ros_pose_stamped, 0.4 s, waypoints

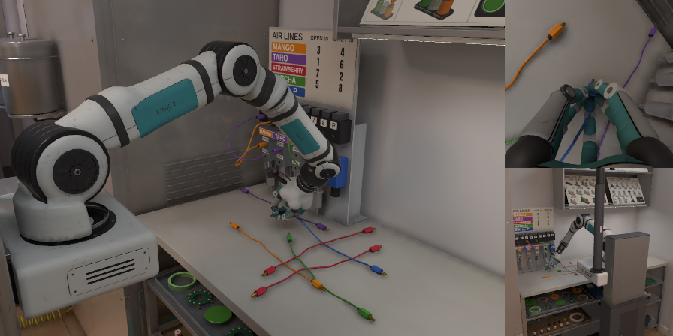R 689 233 45, -8 63 -77, 97 -14 -21, 10, tips 0 -8 147, 16 -4 150, 9 15 151, -6 11 148, -9 -1 148. Base. Camera -85 -710 594, 55 77 -32, 81 -58 0
pose: {position: {x: 0.6888, y: 0.2335, z: 0.0453}, orientation: {x: -0.733, y: -0.591, z: -0.179, w: 0.287}}
gripper: {position: 0.0101}
thumb: {thumb_x: 0.0000, thumb_y: -0.0084, thumb_z: 0.1468}
index: {index_x: 0.0162, index_y: -0.0041, index_z: 0.1500}
middle: {middle_x: 0.0091, middle_y: 0.0153, middle_z: 0.1509}
ring: {ring_x: -0.0061, ring_y: 0.0115, ring_z: 0.1484}
little: {little_x: -0.0090, little_y: -0.0013, little_z: 0.1476}
base: {forward: 0.0000, left: 0.0000, turn_left: 0.000}

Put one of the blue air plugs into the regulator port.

pose: {position: {x: 0.6625, y: 0.2120, z: 0.0867}, orientation: {x: -0.822, y: -0.500, z: -0.162, w: 0.220}}
gripper: {position: 0.0000}
thumb: {thumb_x: 0.0000, thumb_y: 0.0058, thumb_z: 0.1376}
index: {index_x: 0.0109, index_y: -0.0015, index_z: 0.1476}
middle: {middle_x: 0.0045, middle_y: 0.0069, middle_z: 0.1471}
ring: {ring_x: -0.0003, ring_y: -0.0010, ring_z: 0.1417}
little: {little_x: 0.0011, little_y: -0.0029, little_z: 0.1426}
base: {forward: 0.0000, left: 0.0003, turn_left: 0.000}
